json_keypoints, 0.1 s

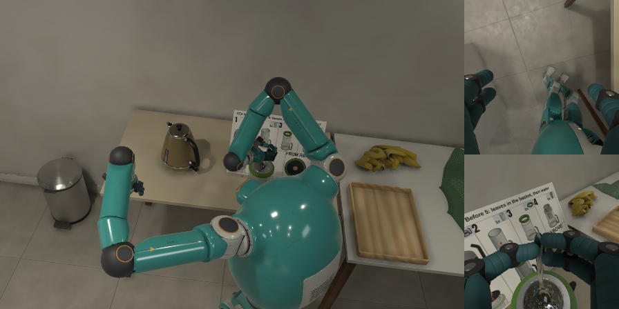R 286 -219 304, 10 -95 -31, -99 -10 -3, 1, tips 0 -11 129, 12 7 130, -12 7 130. L 336 383 334, 0 0 -100, 45 -89 0, 111, tips 0 64 145, 12 -63 146, -12 -63 146. Base. Camera -461 708 1469, 50 -48 -72, -63 -77 7
{"right": {"points": [274.1, -105.6, 341.0, 296.5, -218.0, 304.1, 276.0, -220.0, 303.4], "thumb": [0.0, -10.6, 129.0], "index": [11.5, 7.0, 129.6], "middle": [-11.5, 7.1, 129.6]}, "left": {"points": [336.6, 383.3, 454.0, 366.1, 324.7, 334.1, 306.9, 441.2, 333.9], "thumb": [0.0, 64.4, 145.3], "index": [11.5, -63.5, 146.3], "middle": [-11.5, -63.3, 146.3]}, "base": [0.0, 0.0, 0.000]}

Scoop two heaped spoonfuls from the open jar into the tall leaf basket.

{"right": {"points": [273.2, -96.8, 335.6, 295.2, -211.4, 306.0, 275.3, -213.4, 305.6], "thumb": [0.0, -8.7, 127.8], "index": [11.5, 5.7, 128.8], "middle": [-11.5, 6.0, 129.1]}, "left": {"points": [336.6, 383.3, 453.3, 366.1, 324.5, 333.4, 306.7, 441.3, 333.1], "thumb": [0.0, 64.1, 145.4], "index": [11.5, -64.1, 146.7], "middle": [-11.5, -63.5, 146.4]}, "base": [0.1, 0.1, 0.000]}
